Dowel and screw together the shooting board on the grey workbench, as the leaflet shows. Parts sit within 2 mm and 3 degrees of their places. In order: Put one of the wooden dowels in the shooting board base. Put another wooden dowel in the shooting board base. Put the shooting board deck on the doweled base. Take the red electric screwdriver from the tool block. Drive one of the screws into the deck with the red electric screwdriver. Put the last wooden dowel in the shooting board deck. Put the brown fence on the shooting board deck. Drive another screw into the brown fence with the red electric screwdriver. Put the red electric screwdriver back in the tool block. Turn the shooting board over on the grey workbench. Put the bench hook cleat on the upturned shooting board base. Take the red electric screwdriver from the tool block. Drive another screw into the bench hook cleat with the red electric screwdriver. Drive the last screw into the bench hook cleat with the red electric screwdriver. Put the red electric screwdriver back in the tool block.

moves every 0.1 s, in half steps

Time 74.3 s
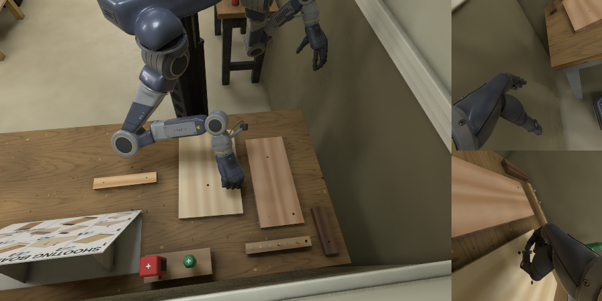C562 R508694321484596479560493421000t517535606i519554608m507544568r490542560l478541554e424667347 L589673455500600500446500584096t515512623i521394624m504394625r487393622l472396602e535682490

hold
hold
R498506501500500503500
R498514501498500507500
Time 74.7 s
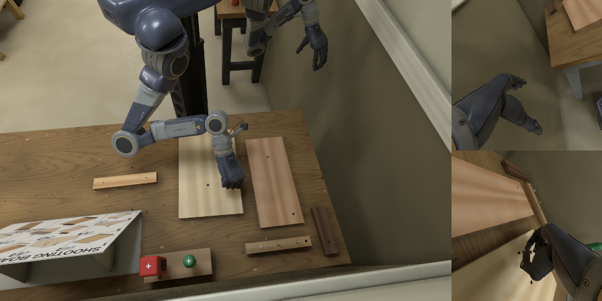C562 R508694321483596479560493421000t517535606i519554608m507544568r490542560l478541554e425667347 L589673455500600499446500584096t515512623i521394624m504394625r487393622l472396602e535682490

R500514500498498507500
R500510500497498505500
R500506500
R500502500
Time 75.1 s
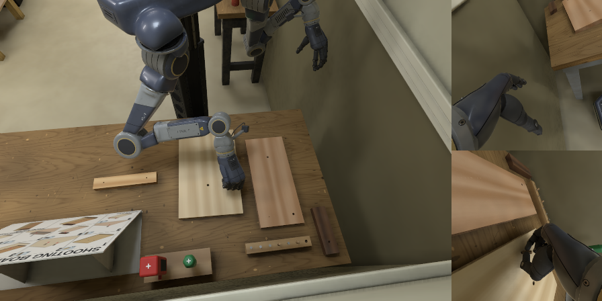C562 R508697321479595477561495421000t517535606i519554608m507544568r490542560l478541554e426667346 L589673455500600500446500584096t515512623i521394624m504394625r487393622l472396602e535682490

R497500500
R496500501
R495500504
R497500505
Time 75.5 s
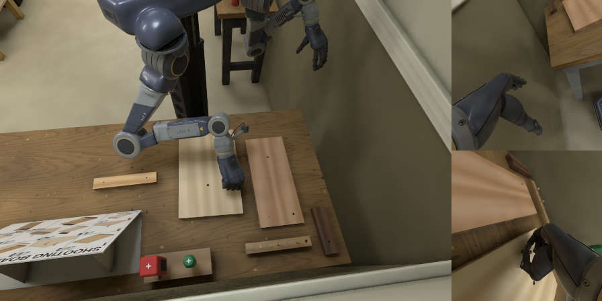C562 R508697321479595477561494421000t517535606i519554608m507544568r490542560l478541554e426667346 L589673455500600499446500584096t515512623i521394624m504394625r487393622l472396602e534682490

R499500506
hold
R501500502
R501502502
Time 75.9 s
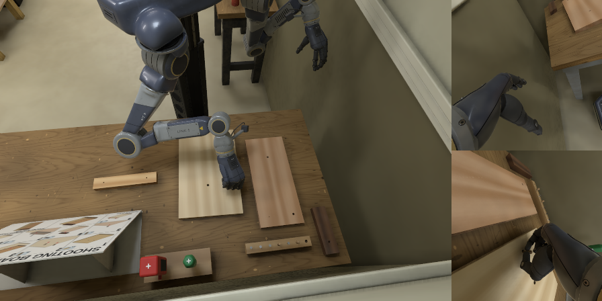C562 R508697321479595477561494421000t517535606i519554608m507544568r490542560l478541554e426667346 L589673455500600500446500584096t515512623i521394624m504394625r487393622l472396602e535682490

R502502499
hold
R497502500
R496504501
